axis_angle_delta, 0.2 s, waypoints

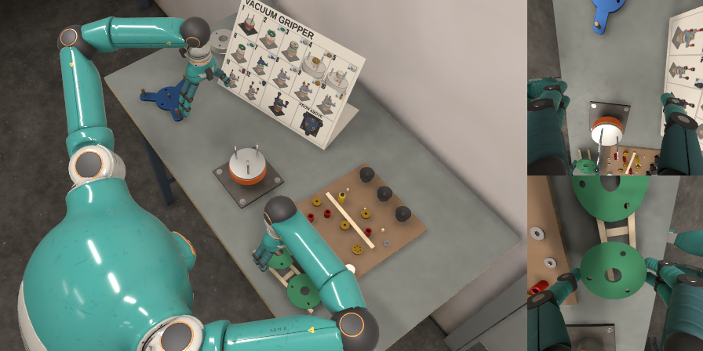R 382 -84 48, 0 0 -100, -99 -12 0, 87, tips 0 -56 145, 12 48 146, -12 48 147. L 419 375 172, 0 0 -100, 98 17 0, 126, tips 0 75 145, 12 -74 147, -12 -74 147. Base. Camera 104 -501 1284, 25 44 -86, 87 -50 0

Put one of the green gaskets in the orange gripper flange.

right position: 0.4 1.9 3.6; rotation: 0.37 -0.62 -0.69 0.7; gripper: 8.2; thumb: 0.0 0.3 0.0; index: 0.0 0.0 0.1; middle: 0.0 -0.3 0.0
left position: 0.0 0.0 0.0; rotation: 0.09 0.02 -1.00 0.3
